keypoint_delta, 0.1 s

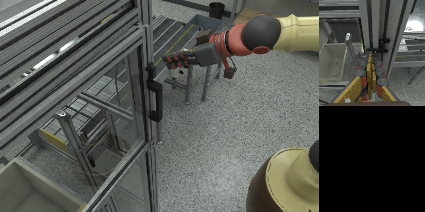R 29 469 612, -71 57 41, 50 0 86, 0. Camera 2063, -1 74 67, 100 1 0

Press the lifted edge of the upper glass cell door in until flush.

R495499503
